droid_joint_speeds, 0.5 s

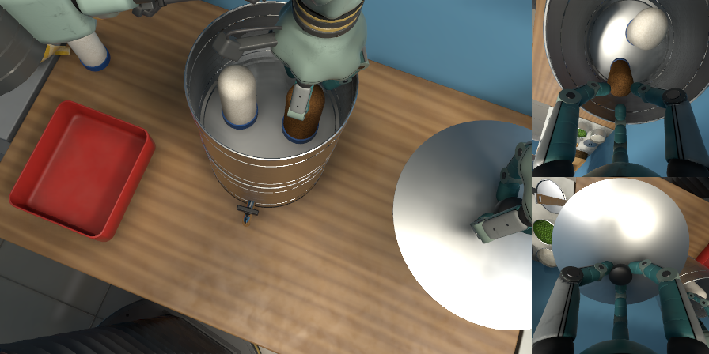R joints 102 36 -88 82 -125 124 93, 561 -232 365, 0 0 -100, 0 100 0, 22, tips 0 -20 146, 17 12 146, -14 9 146. L joints 92 5 -84 58 -131 118 87, 603 12 293, 0 0 -100, 29 96 0, 34, tips 0 25 146, 21 -12 146, -21 -12 146. Torso joints 441. Camera 368 -74 797, 21 13 -97, 54 -84 1

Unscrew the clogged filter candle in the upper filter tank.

[0.00, 0.00, 0.00, 0.00, 0.00, 0.00, 0.00, 0.95, 0.000, 0.000, 0.000, 0.000, 0.000, 0.000, 0.000, 0.000, 0.000, 0.10, 0.01, -0.22, 0.00, 0.30, -0.18, -1.64, 0.73, 0.000, 0.000, 0.000, 0.000, 0.000, 0.000, 0.000, 0.000, 0.000, 0.000]
